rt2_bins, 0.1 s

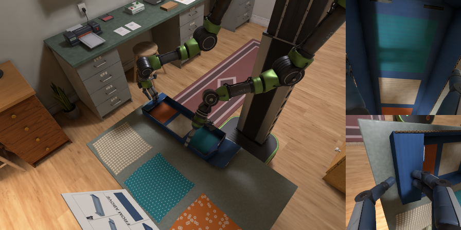R 539 -418 66, -2 34 -94, -5 94 34, 35, tips 0 -26 145, 12 26 147, -12 27 147. L 523 -61 31, 2 -1 -100, 100 5 2, 126, tips 0 101 128, 12 -103 128, -12 -104 127. Base. Camera 1009 341 950, -41 -50 -77, -72 69 -7

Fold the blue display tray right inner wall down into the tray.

0 128 130 126 128 128 128 176 128 128 128 128 128 128 128 128 128 128 128 128 128 128 128 0 128 128 128 128 128 128 128 128 128 128 128 128
